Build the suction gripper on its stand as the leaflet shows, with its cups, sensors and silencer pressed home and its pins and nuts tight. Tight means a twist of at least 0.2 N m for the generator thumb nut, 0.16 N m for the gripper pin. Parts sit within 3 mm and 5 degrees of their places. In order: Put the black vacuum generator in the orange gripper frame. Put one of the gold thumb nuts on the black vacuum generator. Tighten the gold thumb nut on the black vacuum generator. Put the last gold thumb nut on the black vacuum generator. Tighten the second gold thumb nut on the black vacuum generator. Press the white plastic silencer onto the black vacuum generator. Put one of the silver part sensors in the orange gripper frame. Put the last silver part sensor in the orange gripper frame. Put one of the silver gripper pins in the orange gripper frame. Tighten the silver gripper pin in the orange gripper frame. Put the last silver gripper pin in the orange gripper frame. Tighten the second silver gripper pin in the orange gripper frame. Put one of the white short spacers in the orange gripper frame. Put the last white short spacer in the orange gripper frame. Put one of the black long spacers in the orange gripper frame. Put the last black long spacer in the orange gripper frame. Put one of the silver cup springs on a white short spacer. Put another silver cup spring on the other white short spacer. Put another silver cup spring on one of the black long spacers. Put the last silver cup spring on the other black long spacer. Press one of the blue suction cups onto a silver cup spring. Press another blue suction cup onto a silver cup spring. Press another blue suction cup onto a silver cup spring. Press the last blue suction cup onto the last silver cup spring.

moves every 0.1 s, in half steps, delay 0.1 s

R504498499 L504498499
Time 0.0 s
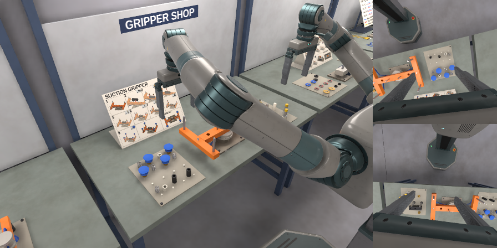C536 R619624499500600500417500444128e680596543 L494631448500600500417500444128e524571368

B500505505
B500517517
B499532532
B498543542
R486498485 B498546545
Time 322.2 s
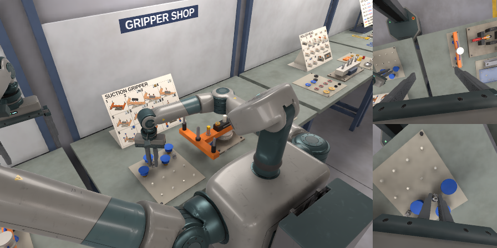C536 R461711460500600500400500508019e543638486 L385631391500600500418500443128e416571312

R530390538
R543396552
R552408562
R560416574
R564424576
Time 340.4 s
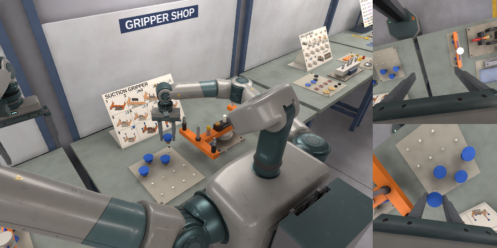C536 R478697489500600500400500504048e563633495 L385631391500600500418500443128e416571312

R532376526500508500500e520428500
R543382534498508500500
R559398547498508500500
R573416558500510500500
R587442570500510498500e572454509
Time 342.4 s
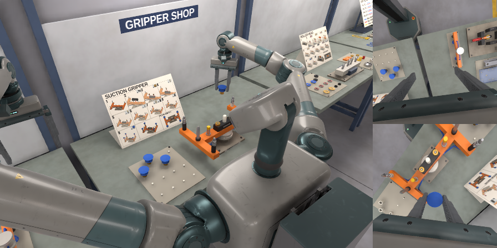C536 R551663550500600499405501533048e615616499 L385631391500600500418500443128e416571311

R584544564502510500500
R561554547502510498500
R534550528502510498500
R514540513502508498500
R503522505502506500500
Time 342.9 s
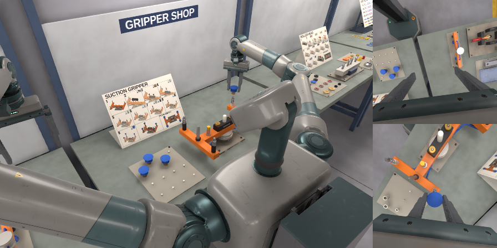C536 R568673563500600499408501540048e620621498 L385631391500600500418500443128e416571311

hold
hold
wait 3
R501496496
R499496496
hold
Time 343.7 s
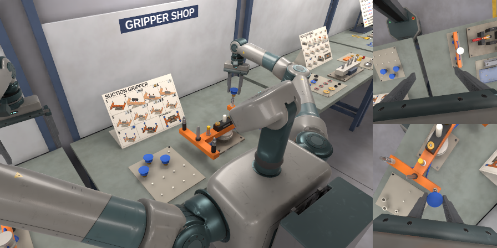C536 R568676564500600500409500542048e621622499 L385631391500600500418500443128e416571311

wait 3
R501498496
R501500496
R501504496
R499508496
R498512498
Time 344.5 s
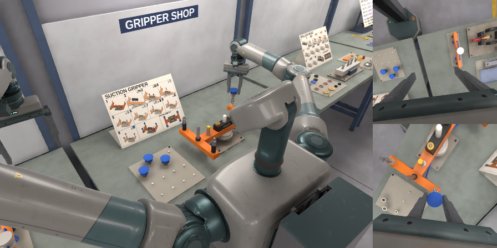C536 R568677564500600500409500542048e621623499 L385631391500600500418500443128e416571311

R500514498
R500510498
hold
hold
hold
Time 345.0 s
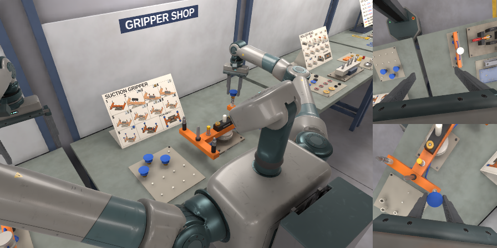C536 R567679564500600500409500542048e621624499 L385631391500600500418500443128e416571311

R500504498
R500510498
R500514498
R502512498
hold
R500510500
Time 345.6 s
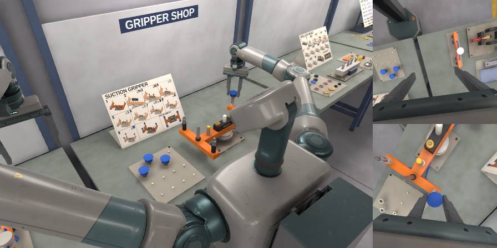C536 R567680564500600500409500542048e622624499 L385631391500600500418500443128e416571312

hold
hold
R500502498
R500496498
R500494498
hold
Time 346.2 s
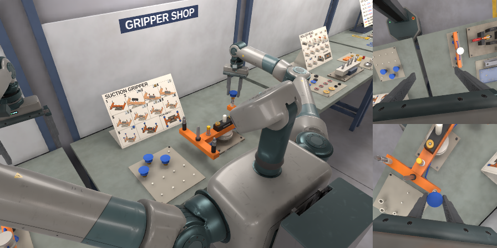C536 R567680564500600500409500542048e622624499 L385631391500600500418500443128e416571312

hold
hold
hold
R500494498500500500526
hold
hold
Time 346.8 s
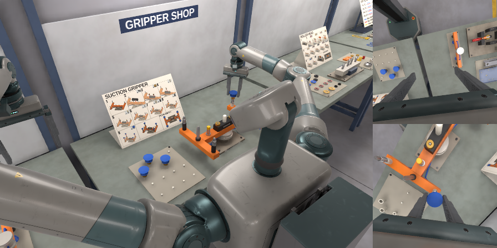C536 R567680564500600500409500542071e622624499 L385631391500600500418500443128e416571311

hold
R502496498
R502476500
R500454498
R483436479500500500503
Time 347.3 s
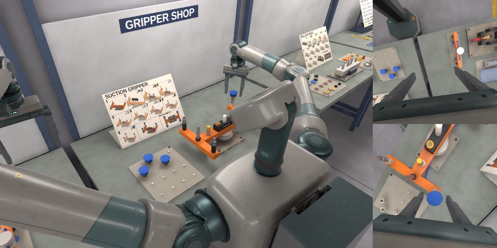C536 R567678564500600500409500542074e621624499 L385631391500600500418500443128e416571311

R463432457
R441444433500500500495
R427462420500500500494
R418478410e480484500
R415486406
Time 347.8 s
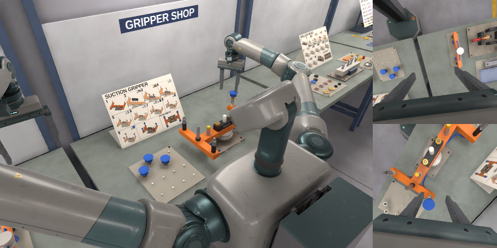C536 R554666551500600500409500542071e619618498 L385631391500600500418500443128e416571312

R414494403
R414500401
R412508403498500500503
R412512403498500500497
R409510405
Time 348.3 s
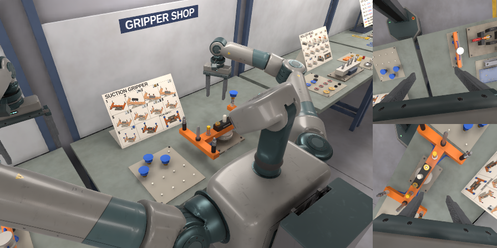C536 R537666532501600501409500542072e614617499 L385631391500600500418500443128e416571312

R413506407
R417506408e437492503
R419510408e435492501
R419512408e429494500
R415512406498500502497e421498498
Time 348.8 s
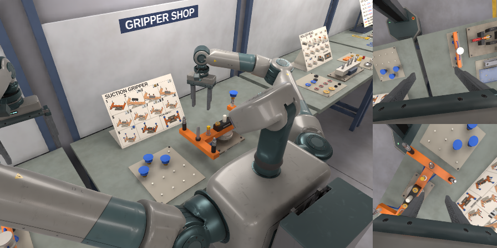C536 R515669509501600500409501542068e598615500 L385631391500600500418500443128e416571312

R413514405498500502507e418500495
R415518406
R417526408
R419532408
R420542413
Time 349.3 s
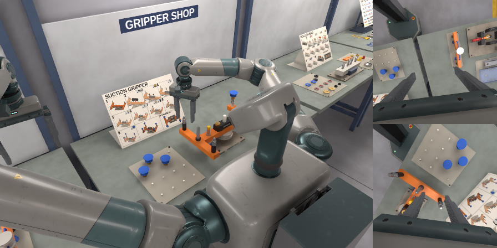C536 R496674489501600500409501542065e579616498 L385631391500600500418500443128e416571312

R422550415500500502503
R427560422
R433570429500500502496
R445586443e432544482
R457598456
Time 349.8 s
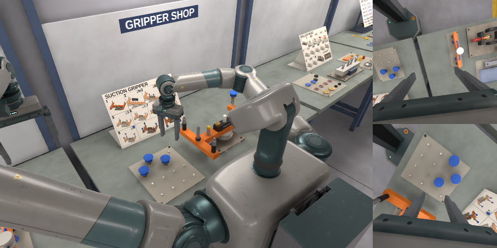C536 R480686473501600500409501542064e564621495 L385631391500600500418500443128e416571312

R471598468
R483588479
R492568486
R499546494
R503524496
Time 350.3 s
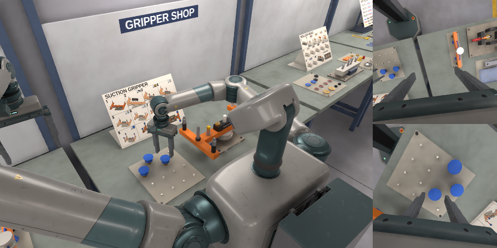C536 R474707468501600500409501542064e555633493 L385631391500600500418500443128e416571312

hold
hold
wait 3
R504500501
hold
hold
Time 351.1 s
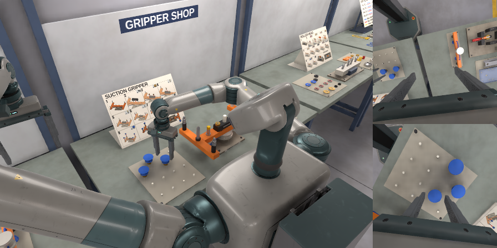C536 R474708468500600500409500542064e556633493 L385631391500600500418500443128e416571312

R504498501
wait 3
R502508500
R502518502
R504530503
R504534503
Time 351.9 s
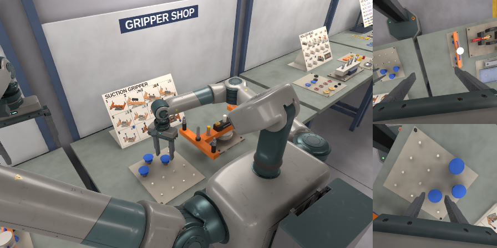C536 R475710468500600500409500542064e556634493 L385631391500600500418500443128e416571312

R504532501
R504524501
hold
R502504500
hold
